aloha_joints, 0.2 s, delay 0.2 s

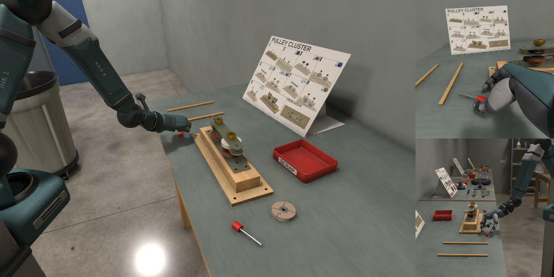R joints 38 26 133 -34 58, 505 -295 34, 69 12 -72, 17 -99 0, 21, tips 15 21 125, 15 72 125, 7 43 75. Torso joints 580. Base. Camera -323 -593 505, 84 20 -51, 19 -98 -7
[0.655, 0.457, 2.320, -0.595, 1.015, 0.22, 0.015, 0.021, 0.125, 0.015, 0.072, 0.125, 0.007, 0.043, 0.075, 0.580, 0.000, 0.000, 0.000]

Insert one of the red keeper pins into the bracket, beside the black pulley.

[0.652, 0.489, 2.322, -0.629, 1.017, 0.23, 0.015, 0.021, 0.125, 0.015, 0.072, 0.125, 0.007, 0.043, 0.075, 0.580, 0.000, 0.000, 0.000]
